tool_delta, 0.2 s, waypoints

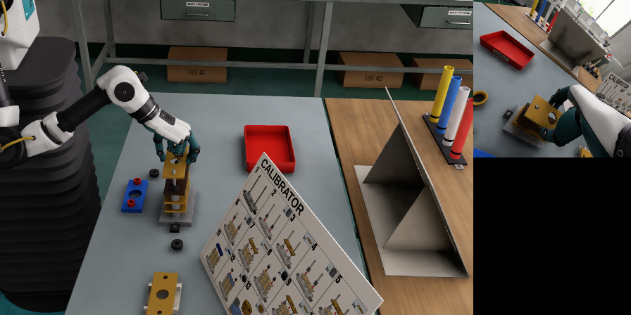R -128 724 1002, 0 100 0, 100 0 -2, 46, tips 15 16 124, 24 77 125, 6 77 126, -10 42 56, -22 41 51. Base. Camera 1683, 2 58 81, 100 -3 0

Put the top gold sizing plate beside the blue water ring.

R498500484500500500486t502528493i499485497m500484496r500500500l501499501 B500500500
